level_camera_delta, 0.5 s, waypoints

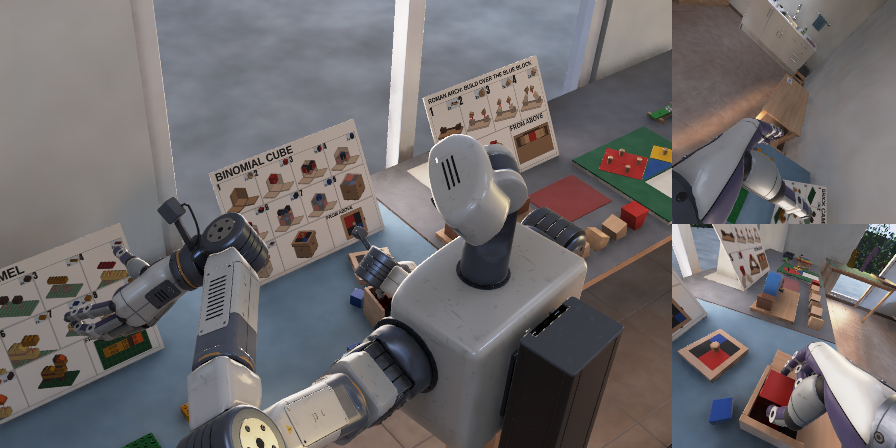R 153 1402 1486, -16 94 30, 88 0 48, 33, tips 15 12 124, 15 75 126, 6 45 63, -10 42 56, -22 42 51. L -327 870 926, -77 34 54, 43 -35 83, 96, tips 15 12 123, 21 -106 124, 4 -106 125, -13 -107 122, -28 -104 102. Base. Camera 2225, 1 63 78, 100 -1 0

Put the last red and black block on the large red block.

R509487483500500500501t500502500i500506500m500499511r500499508l501498507 L500500500 B500500500
